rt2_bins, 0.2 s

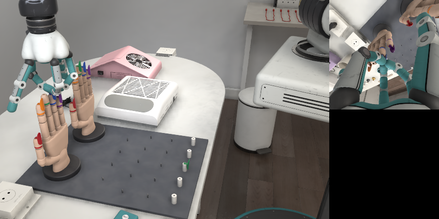R 580 427 236, -1 2 -100, -98 -21 0, 0, tips 0 -7 133, 95 -31 142, 6 6 133, -5 5 133, -102 -33 138. Camera -13 907 598, 44 -74 -50, -86 -51 -1

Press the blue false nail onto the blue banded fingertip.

0 128 128 128 128 128 128 255 128 128 128 129 128 128 128 128 128 128 128 128 130 128 130
